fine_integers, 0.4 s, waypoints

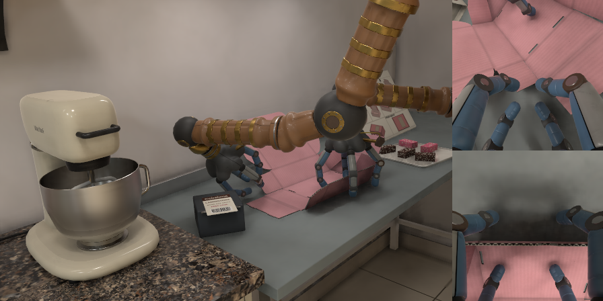R 423 -47 883, -3 0 -100, 77 64 -2, 128, tips 0 -75 179, 75 0 179, 1 73 179, -74 -2 179. L 623 172 915, -10 -71 -69, -99 14 0, 44, tips 0 32 179, 31 0 179, 0 -32 179, -32 0 179. Base. Camera -216 995 1351, 73 -63 -27, -67 -74 -8
42348,-4740,88281,-13259,-28134,179,12831,0,-7520,17910,7471,-7,17877,63,7271,17878,-7403,-155,17878,62304,17227,91472,16081,-18483,6824,4416,0,3193,17939,3147,-24,17853,15,-3184,17857,-3221,-37,17927,0,0,0

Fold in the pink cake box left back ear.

42286,-4904,87438,-13051,-27830,332,13542,0,-7503,17911,7520,-7,17870,-147,7973,17979,-7624,379,17976,62487,16722,91144,16143,-18246,6737,4453,0,3197,17938,3136,-25,17857,24,-3176,17861,-3233,-34,17924,9,2,0
